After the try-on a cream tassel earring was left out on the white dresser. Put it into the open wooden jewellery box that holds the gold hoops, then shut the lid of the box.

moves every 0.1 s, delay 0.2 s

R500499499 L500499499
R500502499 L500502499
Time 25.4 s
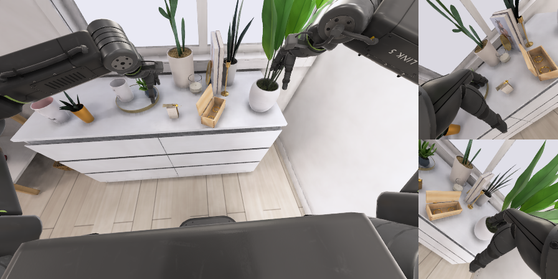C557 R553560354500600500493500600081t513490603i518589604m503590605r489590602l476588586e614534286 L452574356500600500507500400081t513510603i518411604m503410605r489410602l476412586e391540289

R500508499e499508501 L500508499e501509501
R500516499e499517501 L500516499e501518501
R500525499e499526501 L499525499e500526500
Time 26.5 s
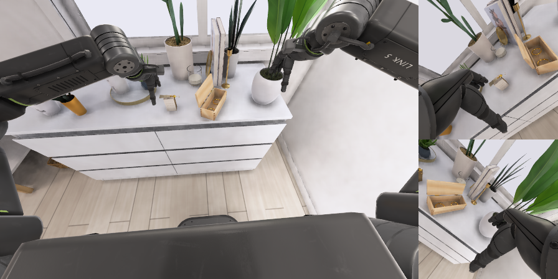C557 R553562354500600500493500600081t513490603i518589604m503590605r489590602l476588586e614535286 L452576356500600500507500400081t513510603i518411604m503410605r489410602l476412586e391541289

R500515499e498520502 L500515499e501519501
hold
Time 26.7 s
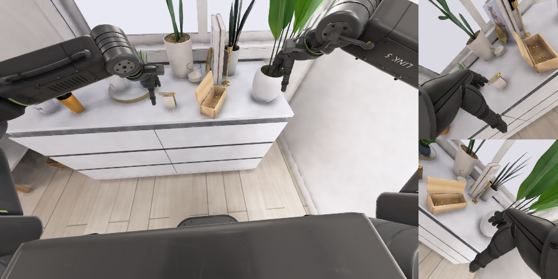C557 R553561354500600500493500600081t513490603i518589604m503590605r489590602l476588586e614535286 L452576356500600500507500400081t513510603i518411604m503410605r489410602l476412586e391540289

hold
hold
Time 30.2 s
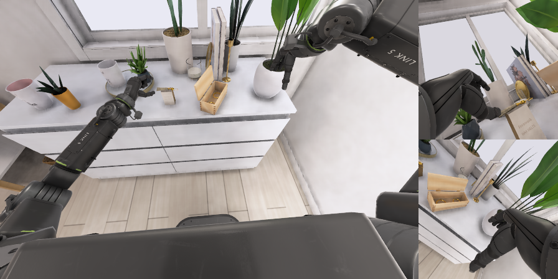C557 R553560354500600500493500600081t513490603i518589604m503590605r489590602l476588586e614535286 L438588383548545575496587450027t513488605i513433606m505464563r491466556l482467550e393592268

hold
L499506500
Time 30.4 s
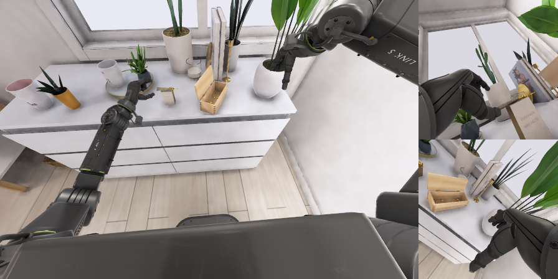C557 R553560354500600500493500600081t513490603i518589604m503590605r489590602l476588586e614534286 L436593385551536578499591458027t513488605i513433606m505464563r491466556l482467550e407604268

hold
L499500499501499499500
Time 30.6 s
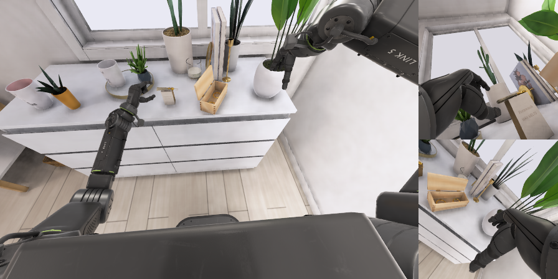C557 R553560354500600500493500600081t513490603i518589604m503590605r489590602l476588586e614534286 L435595385552532579501592462027t513488605i513433606m505464563r491466556l482467550e414608269

hold
hold
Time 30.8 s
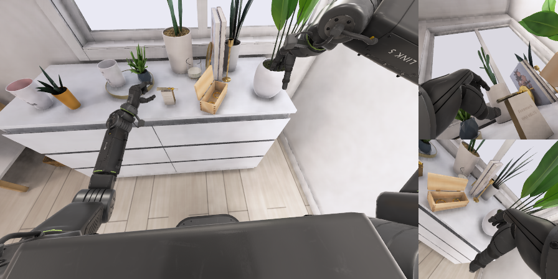C557 R553560354500600500493500600081t513490603i518589604m503590605r489590602l476588586e614535286 L435595385552531579501593462027t513488605i513433606m505464563r491466556l482467550e415609269

hold
hold
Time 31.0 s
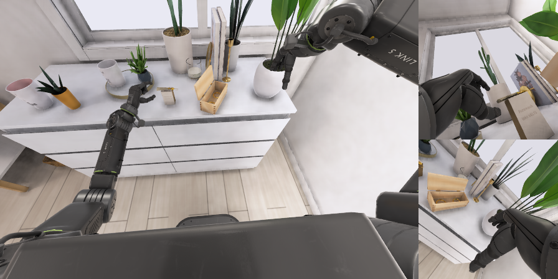C557 R553560354500600500493500600081t513490603i518589604m503590605r489590602l476588586e614535286 L435595385552531579502593463027t513488605i513433606m505464563r491466556l482467550e416609269

hold
hold
L500498498
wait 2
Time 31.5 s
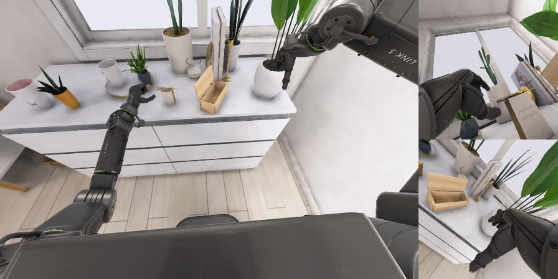C557 R553560354500600500493500600081t513490603i518589604m503590605r489590602l476588586e614535286 L435595385552531580502593463027t513488605i513433606m505464563r491466556l482467550e416609269

hold
L500500500t500498500i500501500
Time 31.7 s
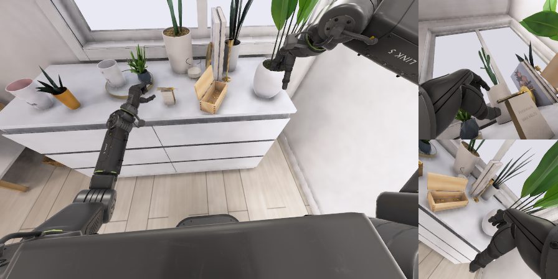C557 R553560354500600500493500600081t513490603i518589604m503590605r489590602l476588586e614535286 L435595385552531580502593463027t513488605i513433606m505464563r491466556l482467550e416609269

L505501504t500494500i500505500
L510502509
L512502512t500495500i500506500
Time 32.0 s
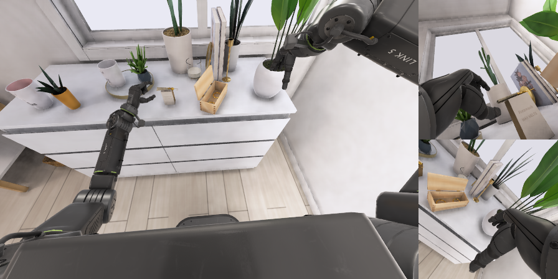C557 R553560354500600500493500600081t513490603i518589604m503590605r489590602l476588586e614535286 L436595385552531580502593463026t513487605i513433606m505464563r491466556l482467550e416609269

L512502513t500495500i500506500
L509503511t500495500i500506500
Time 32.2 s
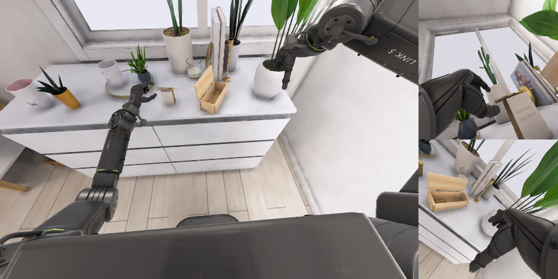C557 R553560354500600500493500600081t513490603i518589604m503590605r489590602l476588586e614535286 L437595387552531580502593463020t513483605i513437606m505464563r491466556l482467550e417609270

L507502508t500495500i500507500
L504501504t500494500i500507500
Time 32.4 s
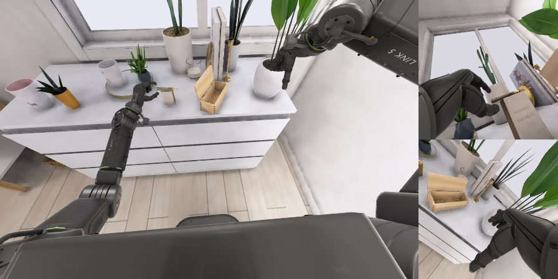C557 R553560354500600500493500600081t513490603i518589604m503590605r489590602l476588586e614535286 L439596389552531580502593463016t513480605i513441606m505464563r491466556l482467550e419609273

Li500507500
Lt499494500i500507500
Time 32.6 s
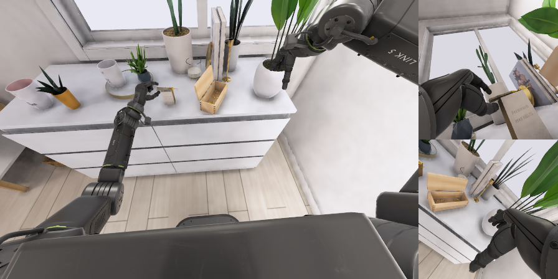C557 R553560354500600500493500600081t513490603i518589604m503590605r489590602l476588586e614535286 L440597390552531580502593463011t513478605i513444606m505464563r491466556l482467550e420608274

Lt499494500i500507500
Lt500494499i501507499
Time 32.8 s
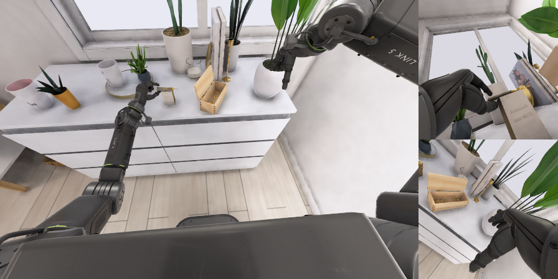C557 R553560354500600500493500600081t513490603i518589604m503590605r489590602l476588586e614535286 L440597391552531580502593463006t513474605i513449606m505464563r491466556l482467550e421608275

Lt500493499i501507499
Lt500497499i500503499
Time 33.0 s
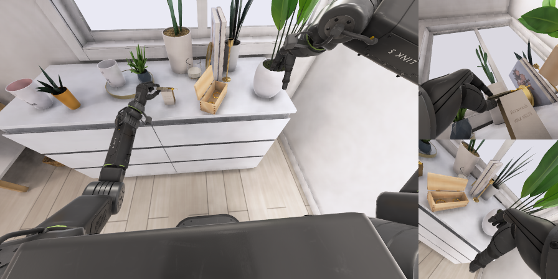C557 R553560354500600500493500600081t513490603i518589604m503590605r489590602l476588586e614535286 L441597391552531580502593463000t512471605i513452606m505464563r491466556l482467550e421608275

Lt500494498i501507498m500500499r500500499l501500499
Li501508497m500500497r500500497l501500498
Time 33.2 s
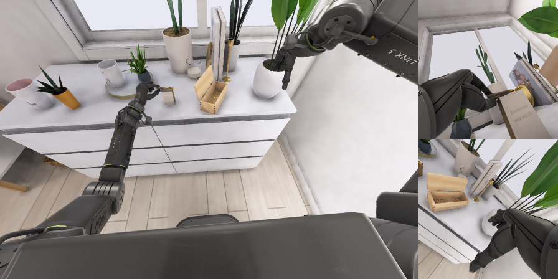C557 R553560354500600500493500600081t513490603i518589604m503590605r489590602l476588586e614535286 L441597391552531580502593463000t513469605i513454606m505464563r491466556l482467550e421608275

Lt501493498i501505498
Lm500500497l500500498
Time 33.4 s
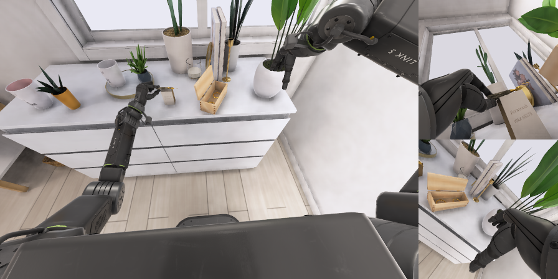C557 R553560354500600500493500600081t513490603i518589604m503590605r489590602l476588586e614535286 L441597391552531580502593463000t512470605i514456606m505464562r491466555l482467550e421608275

Lm500500497r500500498l500500498
hold
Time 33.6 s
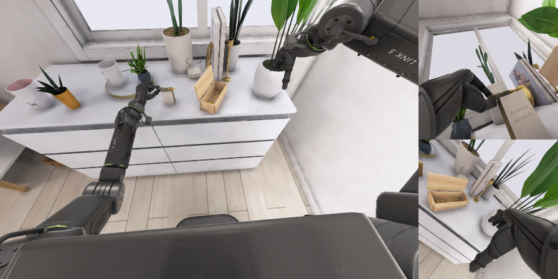C557 R553560354500600500493500600081t513490603i518589604m503590605r489590602l476588586e614535286 L441597391552531580502593463000t513471605i514456606m505464560r492466553l482467548e421608275

hold
L500496499
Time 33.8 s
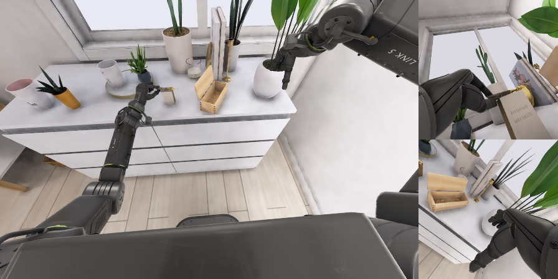C557 R553560354500600500493500600081t513490603i518589604m503590605r489590602l476588586e614535286 L440597391552531580502593463000t513471605i514456606m505464558r492466552l482467547e421608275

L500492499m500499499r500499499l500499499
L500486499498500501500
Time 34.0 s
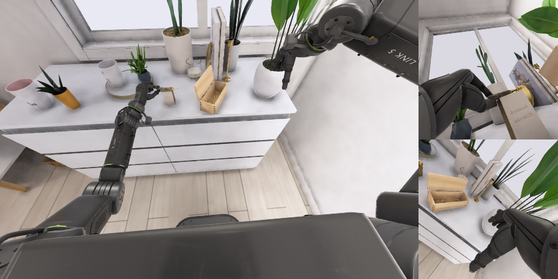C557 R553560354500600500493500600081t513490603i518589604m503590605r489590602l476588586e614535286 L441597391552531580502593463000t513471605i514456606m505464557r492467552l482467547e421608275

L500480499496500502500
L499473500492502505500
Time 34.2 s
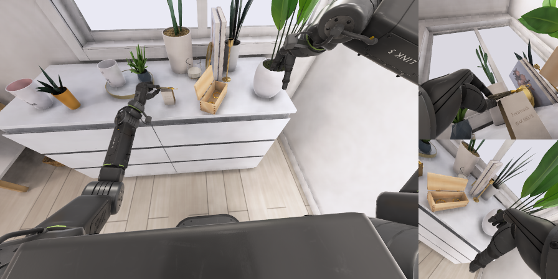C557 R553560354500600500493500600081t513490603i518589604m503590605r489590602l476588586e614535286 L441595391552531580502593463000t513471605i514457605m505463557r492466551l482466546e420608275

L500471500489503506500
L499478499491502505500
